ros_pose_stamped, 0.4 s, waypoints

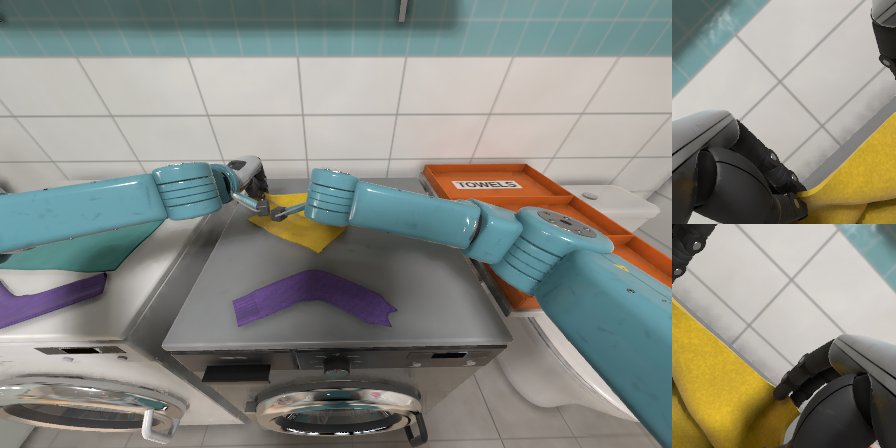R 644 21 95, 43 0 -90, 90 0 43, 47, tips 15 16 124, 21 77 126, 4 78 125. L 654 171 117, 50 -3 -87, -87 4 -50, 0, tips 15 -39 125, 22 -48 125, 3 -46 125. Base. Head 0 40. Camera 208 0 395, 76 0 -65, 0 -100 0
right_pose: {position: {x: 0.6438, y: 0.0207, z: 0.0945}, orientation: {x: 0.691, y: 0.689, z: 0.155, w: 0.154}}
right_gripper: {position: 0.0469}
right_thumb: {thumb_x: 0.0152, thumb_y: 0.0157, thumb_z: 0.1244}
right_index: {index_x: 0.0211, index_y: 0.0772, index_z: 0.1256}
right_middle: {middle_x: 0.0042, middle_y: 0.0780, middle_z: 0.1254}
left_pose: {position: {x: 0.6544, y: 0.1713, z: 0.1174}, orientation: {x: -0.665, y: 0.701, z: -0.188, w: 0.176}}
left_gripper: {position: 0.0000}
left_thumb: {thumb_x: 0.0148, thumb_y: -0.0387, thumb_z: 0.1246}
left_index: {index_x: 0.0216, index_y: -0.0478, index_z: 0.1249}
left_middle: {middle_x: 0.0026, middle_y: -0.0460, middle_z: 0.1251}
base: {forward: 0.0000, left: 0.0000, turn_left: 0.000}
head: {pan: 0.000, tilt: 0.701}

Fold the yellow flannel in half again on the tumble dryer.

right_pose: {position: {x: 0.6458, y: 0.0208, z: 0.0955}, orientation: {x: 0.691, y: 0.689, z: 0.156, w: 0.155}}
right_gripper: {position: 0.0368}
right_thumb: {thumb_x: 0.0152, thumb_y: 0.0207, thumb_z: 0.1244}
right_index: {index_x: 0.0209, index_y: 0.0730, index_z: 0.1256}
right_middle: {middle_x: 0.0042, middle_y: 0.0727, middle_z: 0.1254}
left_pose: {position: {x: 0.6546, y: 0.1714, z: 0.1171}, orientation: {x: -0.665, y: 0.701, z: -0.188, w: 0.176}}
left_thumb: {thumb_x: 0.0192, thumb_y: -0.0736, thumb_z: 0.1068}
left_index: {index_x: 0.0178, index_y: -0.0259, index_z: 0.1135}
left_middle: {middle_x: 0.0058, middle_y: -0.0354, middle_z: 0.1186}
base: {forward: 0.0000, left: 0.0001, turn_left: 0.000}
head: {pan: 0.002, tilt: 0.701}
